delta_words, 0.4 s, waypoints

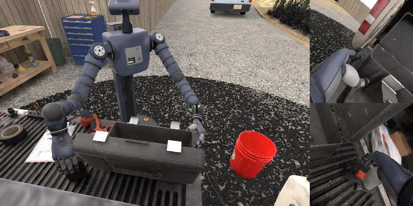R -340 595 389, -10 99 5, 48 9 -87, 72, tips 15 5 125, 21 92 126, 4 92 125, -13 93 121, -27 94 107. L 172 639 531, -75 29 -59, -62 0 78, 58, tips 14 -11 124, 21 -85 126, 4 -82 125, -13 -81 122, -28 -83 110. Camera 702, 0 60 80, 100 0 0

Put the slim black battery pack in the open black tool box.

R right 1 down 20 tipaway 0 open 3t500496500i500500500m500500500r500500500l500501500 L right 1 away 1 tipaway 0 open 13t500507500i500495500m500493500r500491500l500492499
